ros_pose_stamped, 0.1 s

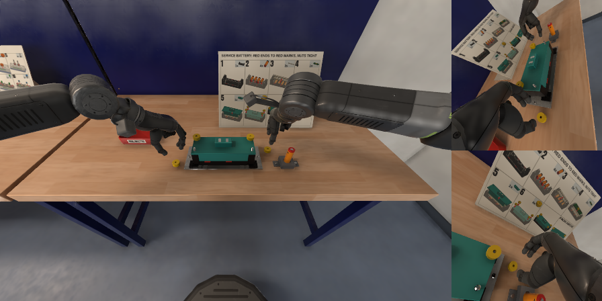R 567 -158 77, 0 0 -100, 98 -21 0, 34, tips 15 22 124, 24 71 125, 6 71 125, -10 40 66, -21 39 59. L 503 170 82, 0 1 -100, -64 77 0, 35, tips 15 -22 124, 23 -72 126, 6 -72 125, -10 -40 66, -22 -40 58. Base. Head 0 36. Camera 164 0 413, 70 0 -71, 0 -100 0
right_pose: {position: {x: 0.5671, y: -0.1584, z: 0.0766}, orientation: {x: -0.778, y: -0.629, z: -0.002, w: 0.001}}
right_gripper: {position: 0.0341}
right_thumb: {thumb_x: 0.0150, thumb_y: 0.0220, thumb_z: 0.1244}
right_index: {index_x: 0.0239, index_y: 0.0708, index_z: 0.1250}
right_middle: {middle_x: 0.0062, middle_y: 0.0713, middle_z: 0.1252}
right_ring: {ring_x: -0.0098, ring_y: 0.0399, ring_z: 0.0657}
right_little: {little_x: -0.0214, little_y: 0.0391, little_z: 0.0587}
left_pose: {position: {x: 0.5028, y: 0.1696, z: 0.0819}, orientation: {x: -0.341, y: 0.940, z: 0.004, w: 0.004}}
left_gripper: {position: 0.0347}
left_thumb: {thumb_x: 0.0147, thumb_y: -0.0220, thumb_z: 0.1241}
left_index: {index_x: 0.0234, index_y: -0.0718, index_z: 0.1258}
left_middle: {middle_x: 0.0062, middle_y: -0.0715, middle_z: 0.1252}
left_ring: {ring_x: -0.0100, ring_y: -0.0404, ring_z: 0.0656}
left_little: {little_x: -0.0218, little_y: -0.0399, little_z: 0.0581}
base: {forward: 0.0000, left: 0.0000, turn_left: 0.000}
head: {pan: 0.002, tilt: 0.621}

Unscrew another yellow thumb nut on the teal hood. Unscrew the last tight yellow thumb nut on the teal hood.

right_pose: {position: {x: 0.5681, y: -0.1495, z: 0.1017}, orientation: {x: -0.884, y: -0.468, z: -0.002, w: 0.001}}
right_gripper: {position: 0.0343}
right_thumb: {thumb_x: 0.0147, thumb_y: 0.0225, thumb_z: 0.1244}
right_index: {index_x: 0.0236, index_y: 0.0709, index_z: 0.1249}
right_middle: {middle_x: 0.0062, middle_y: 0.0717, middle_z: 0.1251}
right_ring: {ring_x: -0.0098, ring_y: 0.0402, ring_z: 0.0652}
right_little: {little_x: -0.0208, little_y: 0.0388, little_z: 0.0592}
left_pose: {position: {x: 0.5119, y: 0.1583, z: 0.1069}, orientation: {x: -0.152, y: 0.988, z: 0.003, w: 0.002}}
left_gripper: {position: 0.0349}
left_thumb: {thumb_x: 0.0148, thumb_y: -0.0218, thumb_z: 0.1241}
left_index: {index_x: 0.0235, index_y: -0.0724, index_z: 0.1257}
left_middle: {middle_x: 0.0062, middle_y: -0.0718, middle_z: 0.1251}
left_ring: {ring_x: -0.0101, ring_y: -0.0402, ring_z: 0.0657}
left_little: {little_x: -0.0212, little_y: -0.0399, little_z: 0.0587}
